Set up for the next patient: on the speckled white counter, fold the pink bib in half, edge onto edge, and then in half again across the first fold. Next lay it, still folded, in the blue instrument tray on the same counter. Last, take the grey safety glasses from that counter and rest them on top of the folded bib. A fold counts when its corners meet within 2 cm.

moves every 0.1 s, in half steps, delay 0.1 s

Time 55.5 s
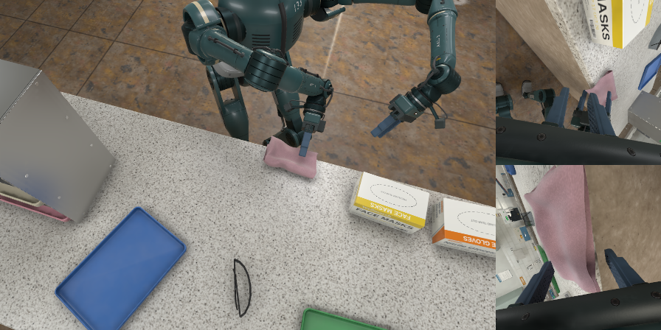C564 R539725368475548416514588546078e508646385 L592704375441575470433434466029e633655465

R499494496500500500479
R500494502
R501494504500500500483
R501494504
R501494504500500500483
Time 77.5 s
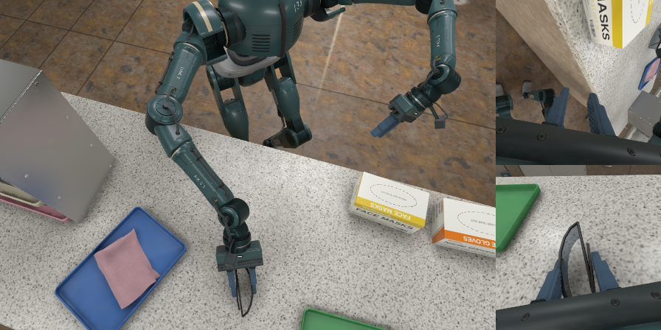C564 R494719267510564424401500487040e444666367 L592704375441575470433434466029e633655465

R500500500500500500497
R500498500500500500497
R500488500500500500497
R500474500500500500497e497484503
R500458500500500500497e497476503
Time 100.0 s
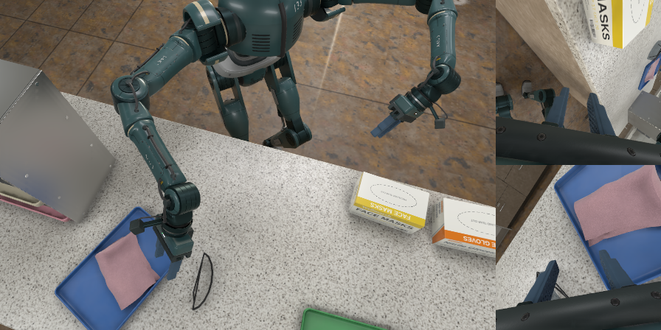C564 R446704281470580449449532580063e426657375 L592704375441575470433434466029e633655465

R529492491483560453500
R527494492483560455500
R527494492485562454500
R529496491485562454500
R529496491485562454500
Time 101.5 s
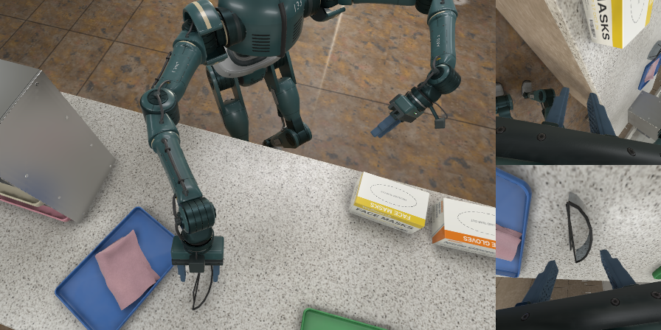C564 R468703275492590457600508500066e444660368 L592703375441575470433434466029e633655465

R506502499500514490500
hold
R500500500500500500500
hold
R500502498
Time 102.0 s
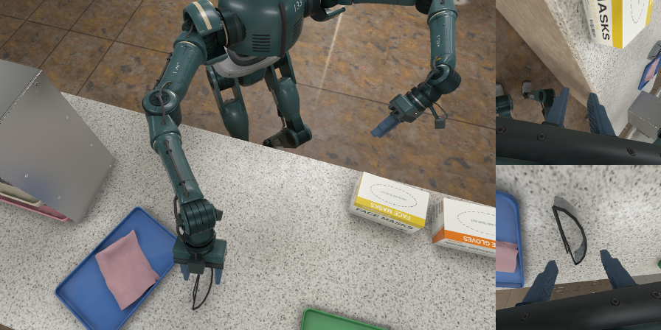C564 R469704274495590457599500486066e445661367 L592704375441575470433434466029e633655465

R499514496
R499528494500502500500
R496542491
R497550488500502500500
R498550492500502500500
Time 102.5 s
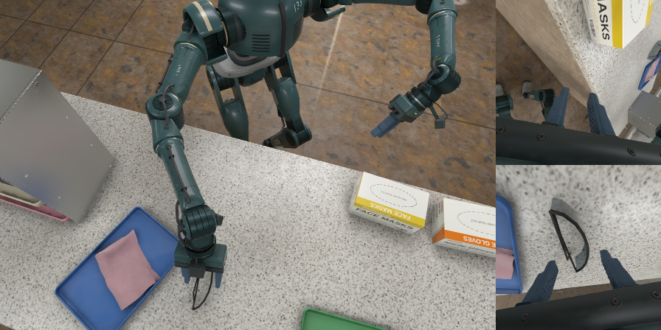C564 R469709273494590457599500485066e446663367 L592704375441575470433434466029e633655465

R499544496
R499538496
R500530498
R502516500
hold
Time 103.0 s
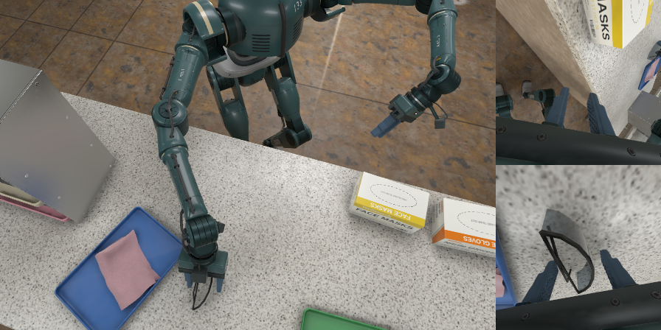C564 R469720271494590457599500485066e448669366 L592704375441575470433434466029e633655465

R500500500
R500502500500500500495
Re502494500
hold
R500498500500500500495
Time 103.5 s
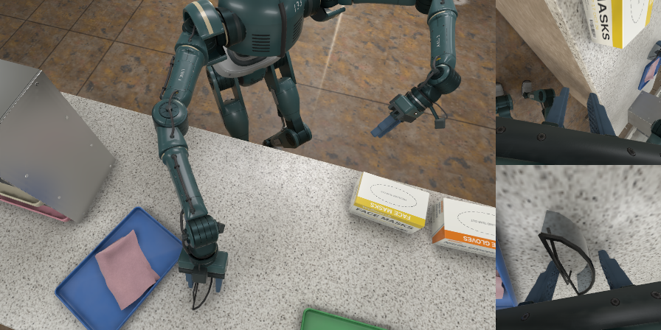C564 R469721271494590457599500485061e449669366 L592703375441575470433434466029e633655465

hold
R500498500500500500495
hold
R500500500500500500495
hold
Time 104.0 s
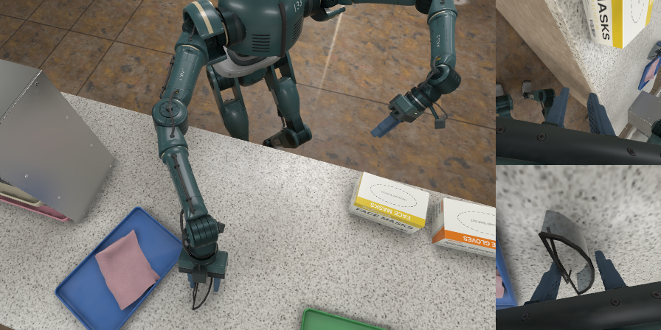C564 R469721271494590457599500485047e449668366 L592704375441575470433434466029e633655465

R500500500500500500495
R500500500
R500500500500500500495
hold
R498500500500500500495
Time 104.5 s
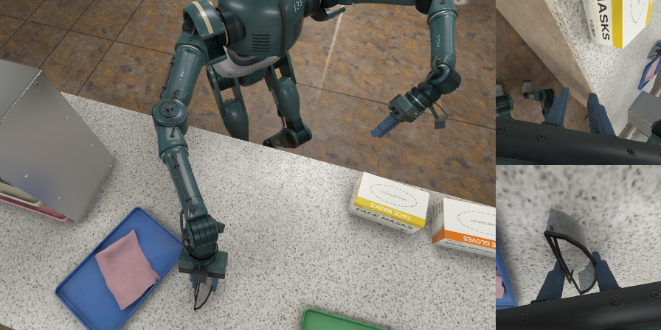C564 R469721271494590457599500485040e449668366 L592704375441575470433434466029e633655465

hold
hold
R502496500
R502486500
R500472500
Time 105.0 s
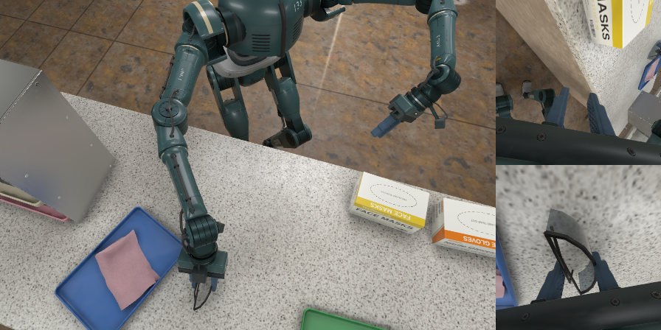C564 R469720271494590457599500484040e448668366 L592704375441575470433434466029e633655465

R500458500
R500452500
R500454500
R500468500
R500484500
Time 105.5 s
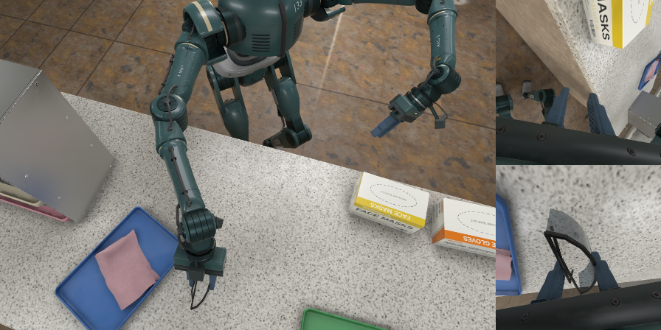C564 R469709272494590457599499485040e449664366 L592704375441575470433434466029e633655465

hold
hold
R486500501500494500500
R468500505500486500500
R445498511500476500500
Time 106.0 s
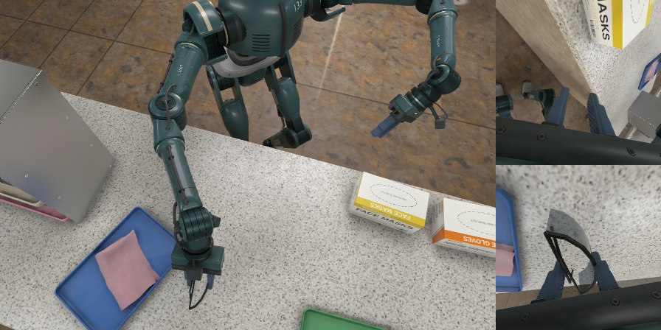C564 R467708272495590457599500488040e448663367 L592704375441575470433434466029e633655465

R429498515500468500500
R422498516500464500500
R422500516500464500500e438502525
R420498517500464500500
R420498517500464500500
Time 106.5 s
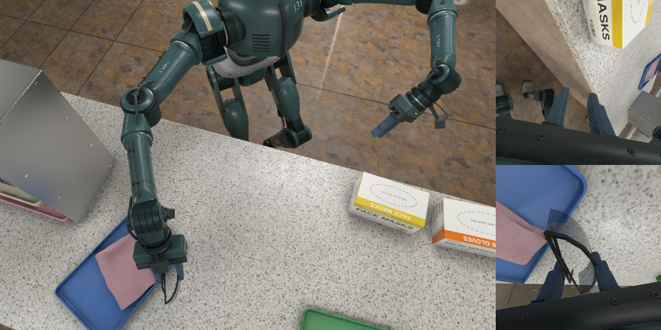C564 R447708275508590457598500518040e430664372 L592703375441575470433434466029e633655465

R422498516502466500500
R422500516502466500500
R424502516500464500500
R428506515498466500500
R451518511500476500500
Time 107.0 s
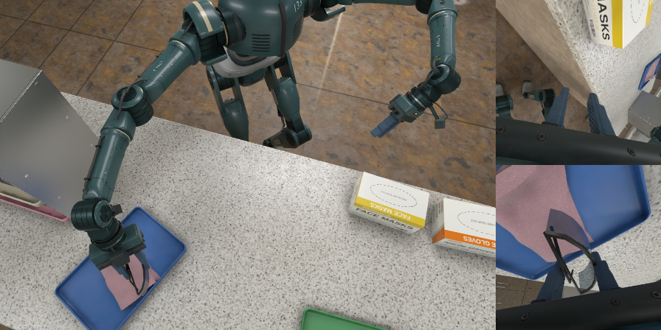C564 R428708279521590462589499546040e424666375 L592704375441575470433434466029e633655465

R475530506500488502500
R490534502
R496532501
R500524500
R500518500
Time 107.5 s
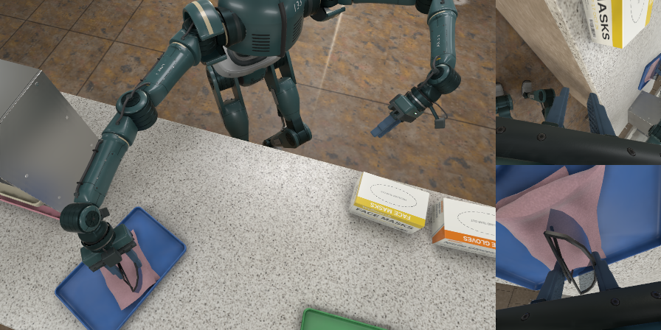C564 R421715281524590464583500556040e426669374 L592703375441575470433434466029e633655465

R500514500
R498512500
R500508500
hold
hold
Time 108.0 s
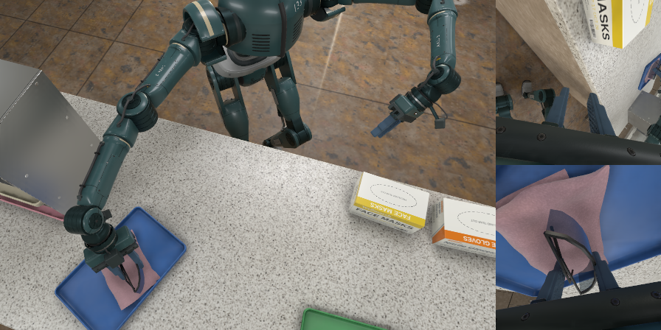C564 R421718281524590464583500555040e426671374 L592704375441575470433434466029e633655465

hold
R500500500500500500516
hold
hold
hold
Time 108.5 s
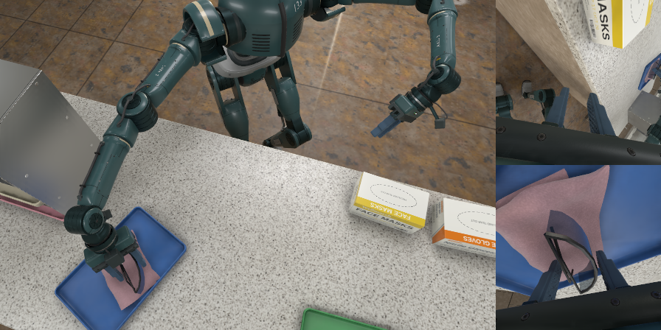C564 R421718281524590464583500555056e426671374 L592704375441575470433434466029e633655465

R500492500
R498478500
R500464500
R502454501
R505446505500500500503
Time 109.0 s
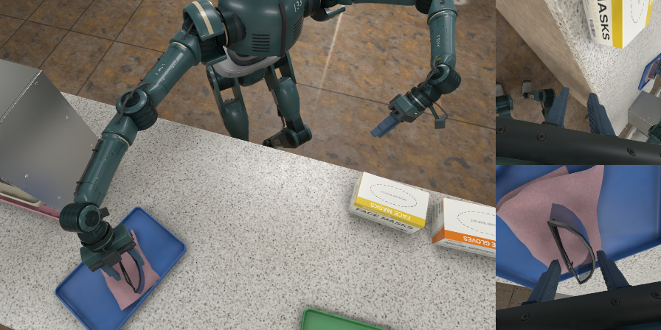C564 R421714281524590464583500555056e426669374 L592704375441575470433434466029e633655465

R512438509
R520432514500500500505e474470519
R527426520
R527432520
R522448515
